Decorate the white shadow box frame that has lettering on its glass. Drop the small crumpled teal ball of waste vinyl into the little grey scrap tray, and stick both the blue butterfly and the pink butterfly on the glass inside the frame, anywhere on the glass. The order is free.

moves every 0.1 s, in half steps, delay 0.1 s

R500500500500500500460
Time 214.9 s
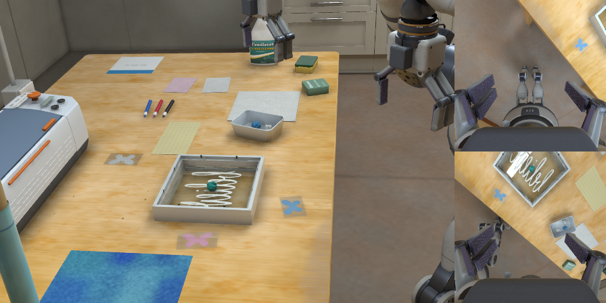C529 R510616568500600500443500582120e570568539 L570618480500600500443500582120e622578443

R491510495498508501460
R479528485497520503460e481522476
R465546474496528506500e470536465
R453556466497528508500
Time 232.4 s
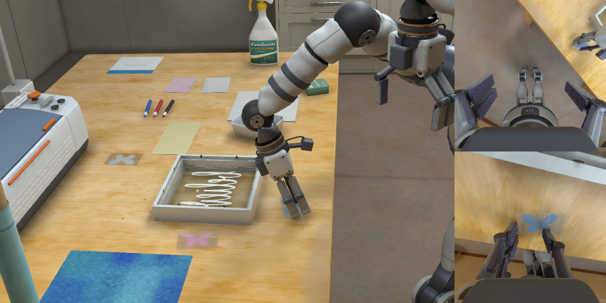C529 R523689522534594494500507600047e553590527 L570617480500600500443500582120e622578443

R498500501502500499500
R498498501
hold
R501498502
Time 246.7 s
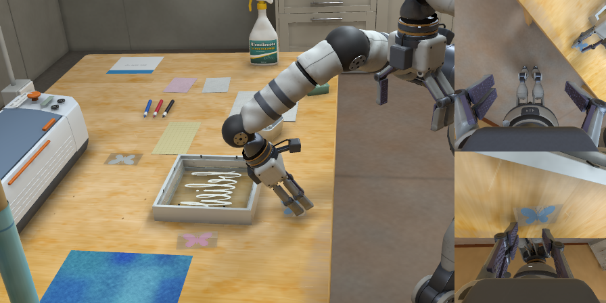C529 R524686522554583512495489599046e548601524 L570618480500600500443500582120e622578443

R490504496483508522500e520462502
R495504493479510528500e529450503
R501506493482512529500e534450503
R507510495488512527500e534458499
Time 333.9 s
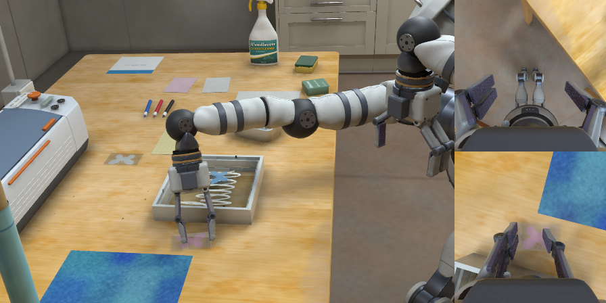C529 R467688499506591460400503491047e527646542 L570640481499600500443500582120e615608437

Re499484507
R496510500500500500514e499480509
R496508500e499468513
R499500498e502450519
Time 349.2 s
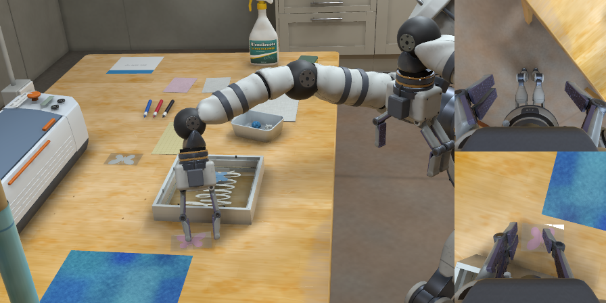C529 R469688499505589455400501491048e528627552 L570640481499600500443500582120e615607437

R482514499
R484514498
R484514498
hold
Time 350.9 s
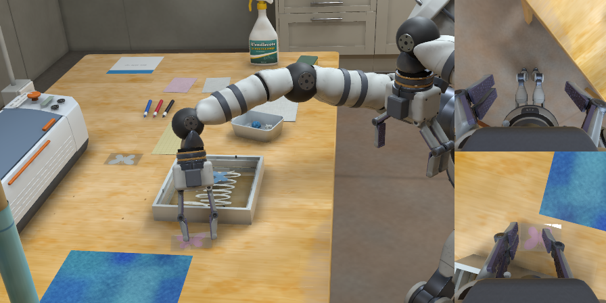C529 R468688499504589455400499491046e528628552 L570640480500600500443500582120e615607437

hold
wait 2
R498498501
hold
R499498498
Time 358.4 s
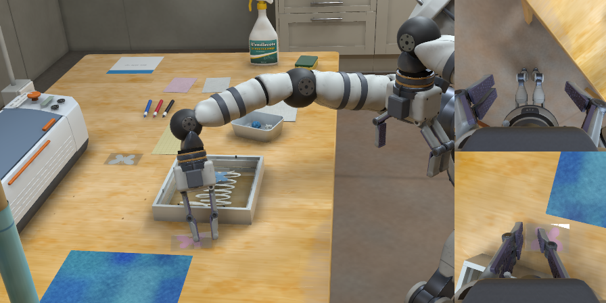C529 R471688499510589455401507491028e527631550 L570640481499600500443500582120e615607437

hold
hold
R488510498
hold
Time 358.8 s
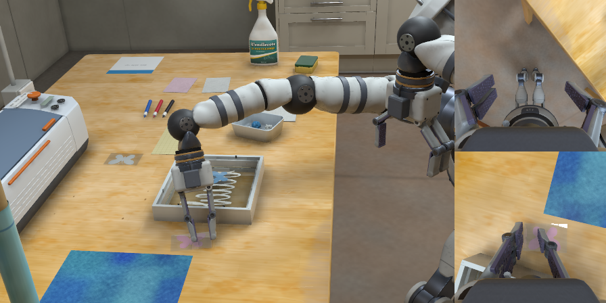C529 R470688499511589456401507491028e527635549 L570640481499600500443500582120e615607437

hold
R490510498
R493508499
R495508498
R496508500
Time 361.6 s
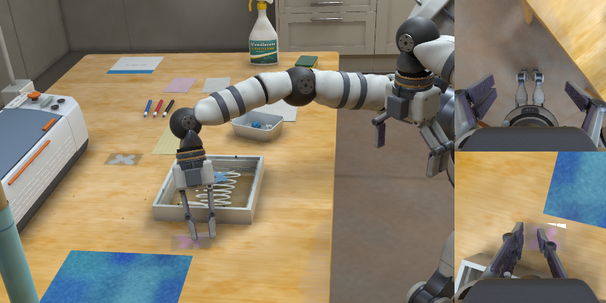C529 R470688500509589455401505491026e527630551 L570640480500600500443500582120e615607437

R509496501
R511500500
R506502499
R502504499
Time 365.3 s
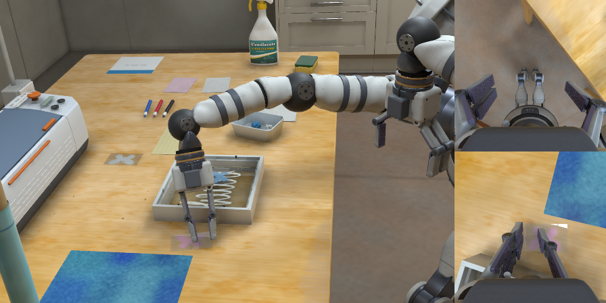C529 R470688499510589456401507491028e527633549 L570640480499600500443500582120e615607437

R496494500
hold
R494494501
R494494501
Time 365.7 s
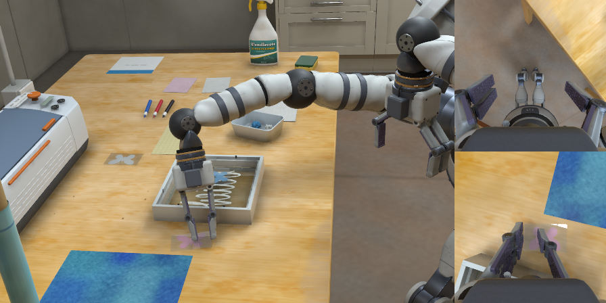C529 R470688499510589456401506491027e527631550 L570640480500600500443500582120e615607437

hold
hold
hold
R496496500
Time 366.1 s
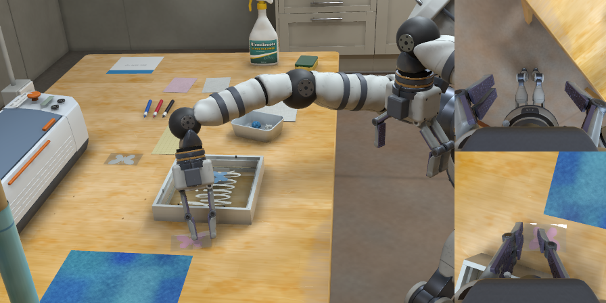C529 R470687499510589455401506491027e527632550 L570640480500600500443500582120e615607437

R495494498500500504500
R495492498
R495490498498500505500
R497492499500500504500
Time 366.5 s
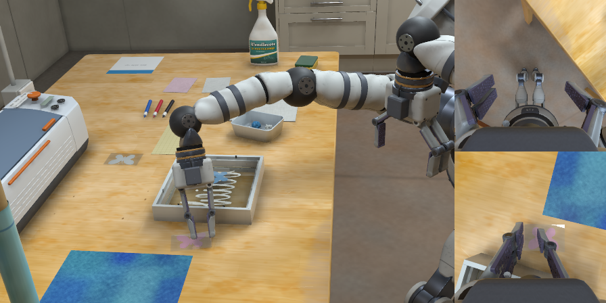C529 R470686499508589455401505491026e527630550 L570640480500600500443500582120e615607437

R498492501500500504500
R497492499500500504500
R498494501
R498496501
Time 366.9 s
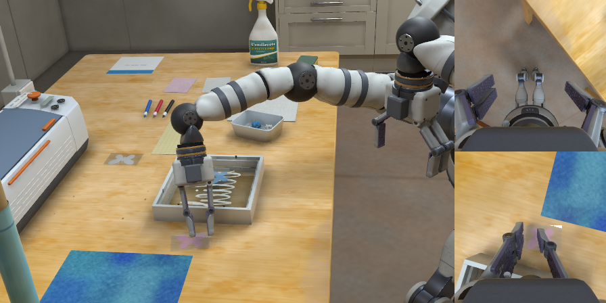C529 R469685499506589455400502491026e528628551 L570640480500600500443500582120e615607437

R498498501501500502500
hold
hold
hold
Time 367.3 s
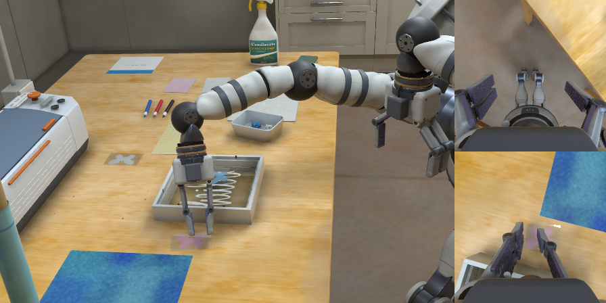C529 R469684499505589455400501491026e528627551 L570640480500600500443500582120e615607437

R499502498498500501520
R499506498
R503510501
R510512502
R507508501
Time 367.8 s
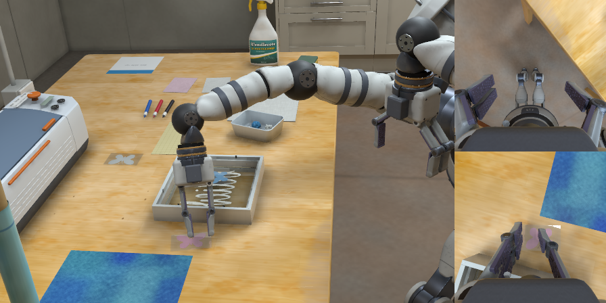C529 R469686499505589455400501491039e528627552 L570640480500600500443500582120e615607437

R504504500
R500506500
R498508501
R498510501
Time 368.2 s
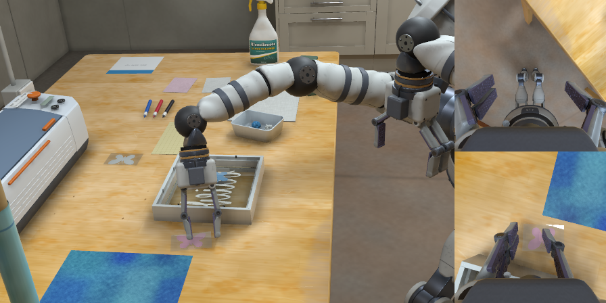C529 R470687499504589455400500491046e528626553 L570640480500600500443500582120e615607437

R497510499
R493506499
R489508500
R487508499501500502500
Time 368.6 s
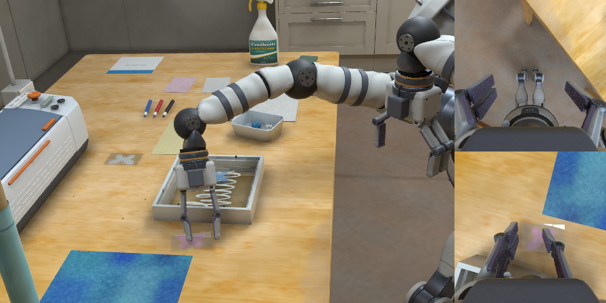C529 R470688499505589455400501491047e528627552 L570640481499600500443500582120e615607437

R487506499
R487508499
hold
R491508499
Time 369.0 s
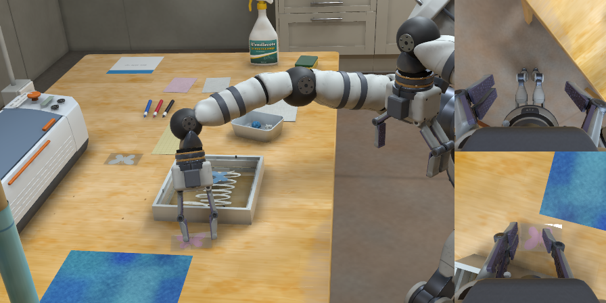C529 R468688499505589455400501491047e527631550 L570640480499600500443500582120e615607437

hold
hold
R491508499
hold
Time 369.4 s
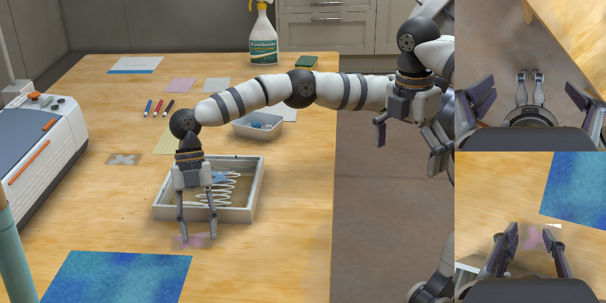C529 R468688499506589455400502491047e527632550 L570640480499600500443500582120e615607437

hold
R488508498
R487510499
hold
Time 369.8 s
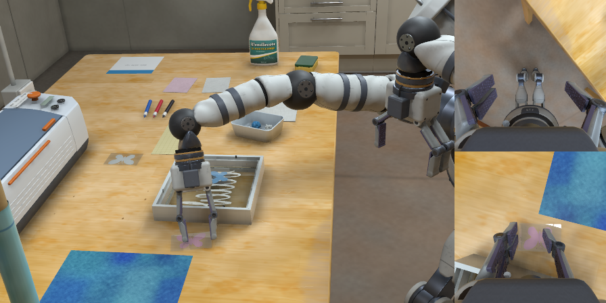C529 R468688499506589455400502491048e527633549 L570640480499600500443500582120e615607437

hold
R487510499
hold
hold
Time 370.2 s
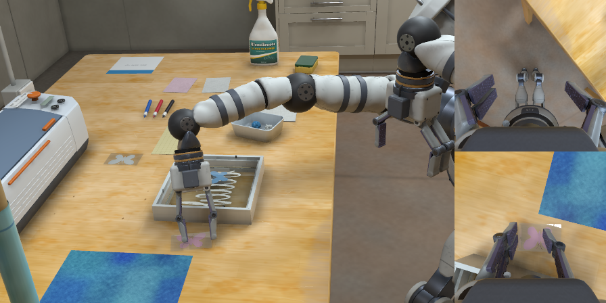C529 R468688499506589455400502491048e527634549 L570640480499600500443500582120e615607437

R488510498
R491508499
R494508501
R496508500
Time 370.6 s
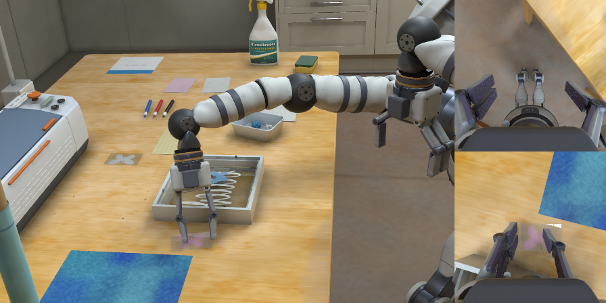C529 R468688499506589455400502491048e527633549 L570640481499600500443500582120e615607437

R498506501
R498504501
R500504500
R499502498
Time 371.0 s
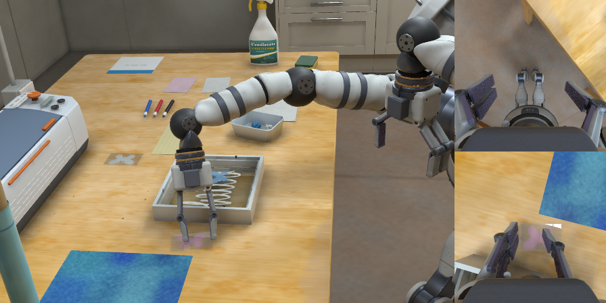C529 R468688499505589455400501491046e527630551 L570640480500600500443500582120e615607437

hold
hold
hold
R499500498
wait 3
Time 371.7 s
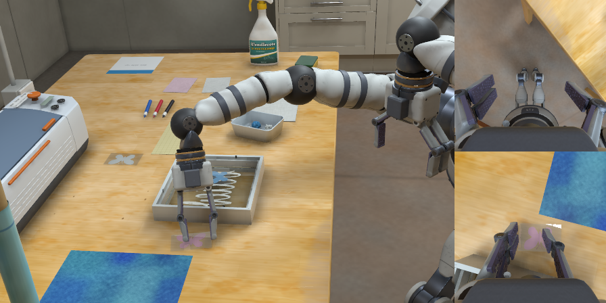C529 R468688499504589455400500491046e527630551 L570640480500600500443500582120e615607437

R499498498
hold
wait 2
R501500502
hold
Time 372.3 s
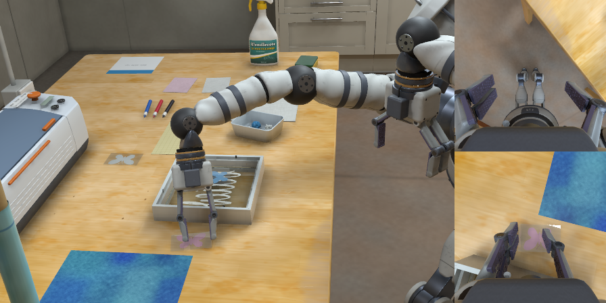C529 R468688499504589455400500491046e527630551 L570640480500600500443500582120e615607437

hold
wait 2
R498498501
hold
hold
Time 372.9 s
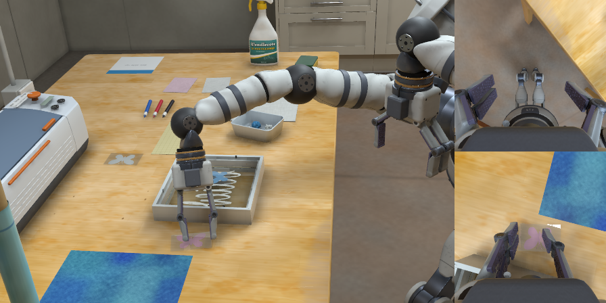C529 R468687499504589455400500491046e527629551 L570640480500600500443500582120e615607437

hold
R515498500501500497480
R527494502500500496500
R523494503499500494500
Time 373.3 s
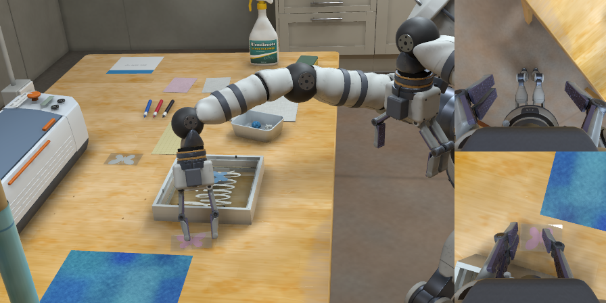C529 R470687499505589455400501491046e528628551 L569640480500600500443500582120e615607437

R512498502501500491500
hold
R500504500
R500506500
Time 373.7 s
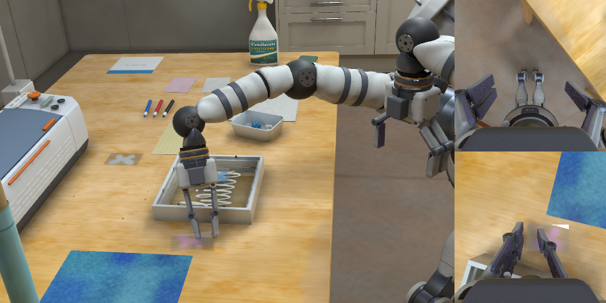C529 R472687499509589455401505491026e528627552 L569640480500600500443500582120e615607437

R500508500
R499512498
R498512501
R494512501
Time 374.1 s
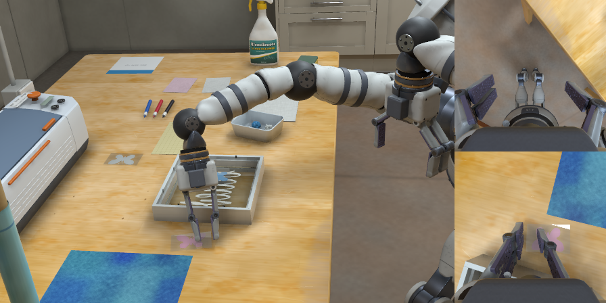C529 R472688499509589455401505491026e528627552 L570640480500600500443500582120e615607437

R489514500
R485514500
R482514499
R480514500
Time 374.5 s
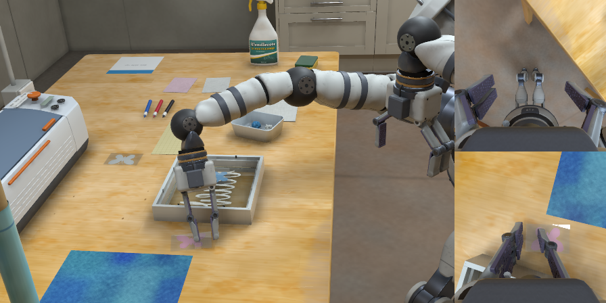C529 R471688499510589455401507491028e527631550 L570640480499600500443500582120e615607437

R480514500
hold
hold
hold
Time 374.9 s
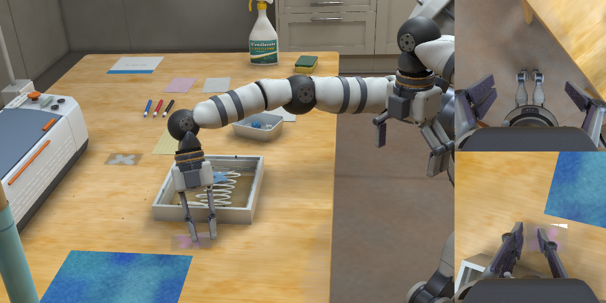C529 R470688499511589455401508491028e526635549 L570640480499600500443500582120e615607437

R486514497
hold
hold
hold
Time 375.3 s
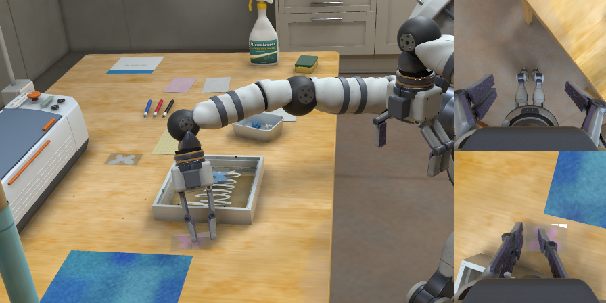C529 R470688499511589456401508491029e526635548 L570640481499600500443500582120e615607437

R484512498
hold
R484512498
hold
hold
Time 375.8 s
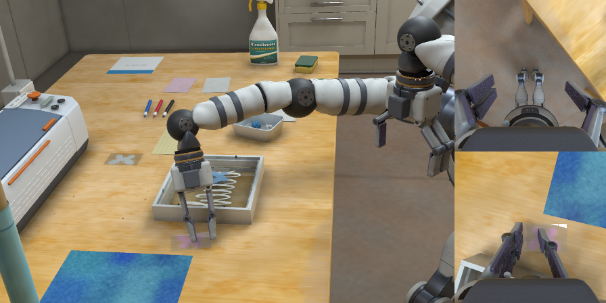C529 R470688499511589456401508491029e526636548 L570640481499600500443500582120e615607437

R488510498
R491508499
R494506501
hold
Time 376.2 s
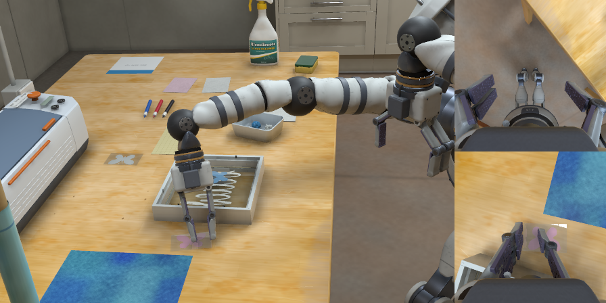C529 R470688499511589456401507491028e526635548 L570640481499600500443500582120e615607437

R496504500
R498502501
hold
R498500501
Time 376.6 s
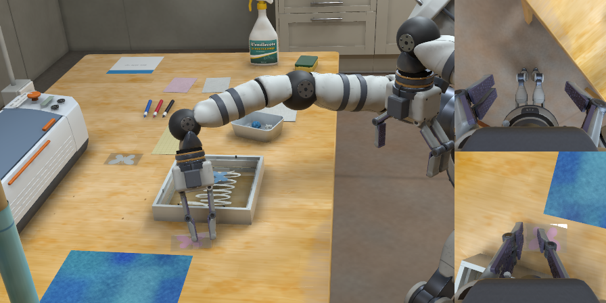C529 R470688499510589455401506491027e527632550 L570640480500600500443500582120e615607437

hold
hold
R498498501
hold
hold
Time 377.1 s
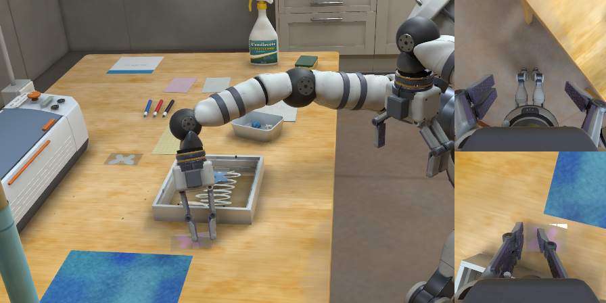C529 R470688499509589455401506491027e527631550 L570640480500600500443500582120e615607437

R496498502
R496496502
hold
hold
hold
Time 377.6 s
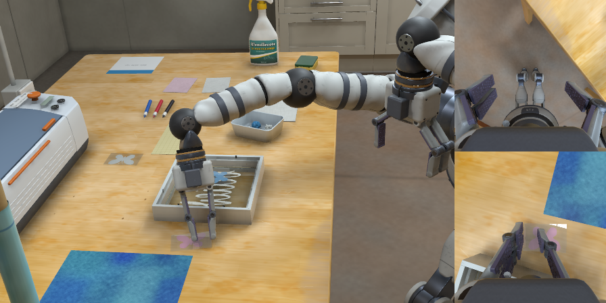C529 R470688499509589455401506491027e527631550 L570640480500600500443500582120e615607437

hold
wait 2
R500496500
R504498500
R507498501
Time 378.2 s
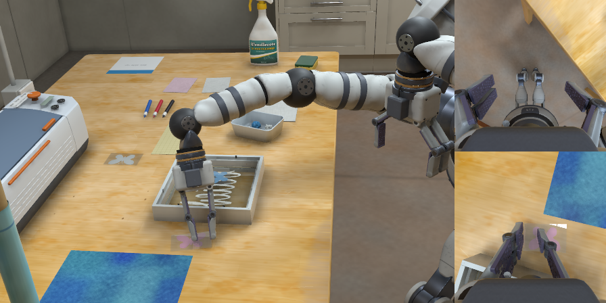C529 R470688499509589455401506491027e527631550 L570640480500600500443500582120e615607437

R507500501
R504504500
R502506499
R500506500
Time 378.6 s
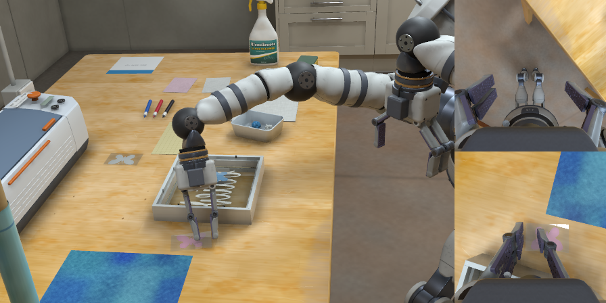C529 R471688499509589455401505491026e528628552 L570640480500600500443500582120e615607437

R498504501
hold
hold
R496506502
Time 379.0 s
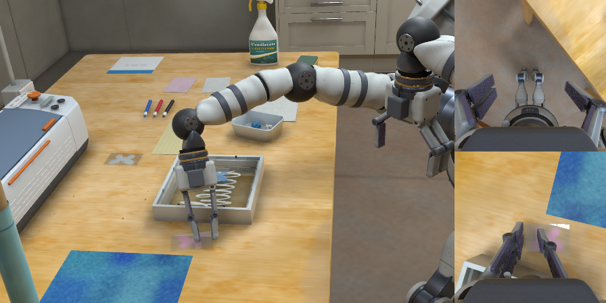C529 R471688499509589455401505491026e528628552 L570640480500600500443500582120e615607437

R492506501
R489506500
R489506500
R489506500
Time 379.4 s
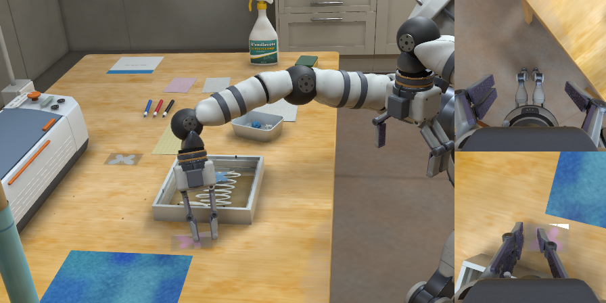C529 R471688499510589455401506491027e527630551 L570640480499600500443500582120e615607437

R491504499
R493502499
R493500499
R493498499
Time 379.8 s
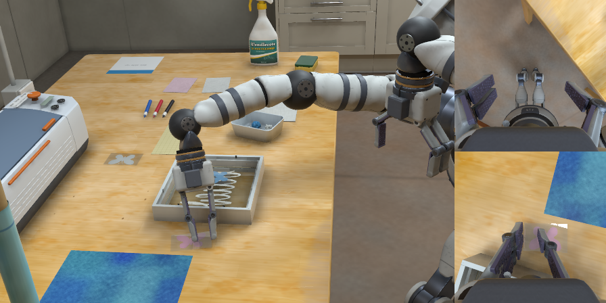C529 R470688499510589456401507491027e527632550 L570640480499600500443500582120e615607437

R493496499
R493494499
R493492499
hold
hold
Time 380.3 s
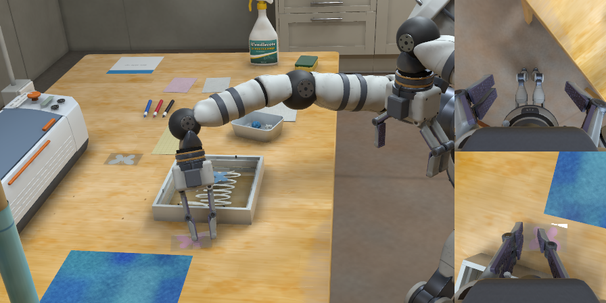C529 R470688499510589456401507491028e527632550 L570640480500600500443500582120e615607437

hold
R493496499
R493494499
hold
